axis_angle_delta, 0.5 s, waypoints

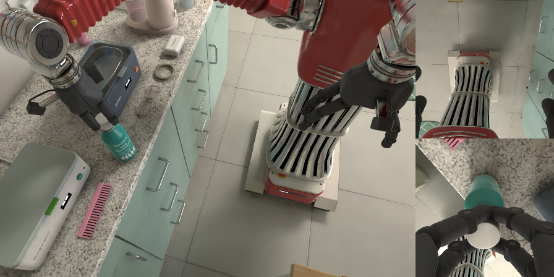R 531 -589 165, -5 5 -100, -58 -81 -1, 0, tips 21 -1 143, 18 10 145, -18 10 145, -18 -12 146. L 463 -88 229, 0 0 -100, 0 -100 0, 126, tips 18 74 147, 18 -74 147, -18 -74 147, -18 74 147. Camera 788 -248 661, -47 -17 -87, -27 96 -4

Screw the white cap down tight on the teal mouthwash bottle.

right position: 0.0 -0.1 -0.4; rotation: 0.01 0.00 -1.00 21.7; thumb: -0.3 2.1 -1.5; index: 0.0 -3.9 -2.8; middle: 0.0 -3.7 -2.7; ring: 0.0 4.0 -2.8
left position: 0.1 -0.1 0.0
